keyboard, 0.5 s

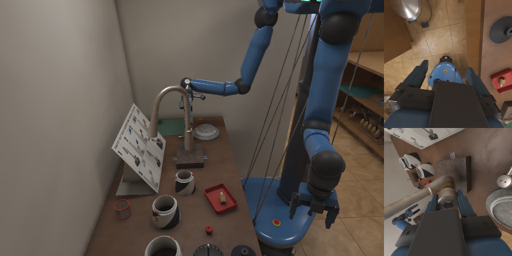R -46 614 1091, 2 71 -71, -2 71 71, 46. L 345 634 473, 0 100 0, -93 0 36, 94. Base. Camera 780, -2 51 86, 100 4 0

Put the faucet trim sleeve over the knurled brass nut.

R> a2 f4 s4 x10
